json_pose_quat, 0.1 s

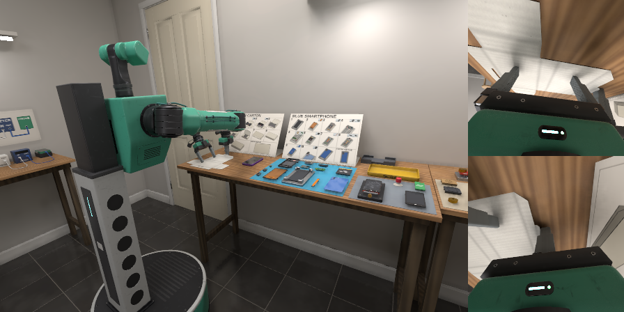R 713 -10 13, 0 0 -100, 100 0 0, 0. L 564 34 17, 0 -51 -86, 100 0 0, 110. Base. Camera -500 -982 449, 77 58 -28, 59 -81 -7
{"right": {"position": [0.713, -0.010, 0.013], "rotation": [0.001, 0.706, 0.709, 0.001], "gripper": 0.000}, "left": {"position": [0.564, 0.034, 0.017], "rotation": [0.187, 0.683, 0.680, -0.188], "gripper": 0.110}, "base": [0.000, 0.000, 0.000]}

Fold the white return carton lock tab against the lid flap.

{"right": {"position": [0.711, -0.009, 0.014], "rotation": [0.000, 0.705, 0.709, 0.001]}, "left": {"position": [0.565, 0.034, 0.005], "rotation": [0.185, 0.678, 0.687, -0.184]}}
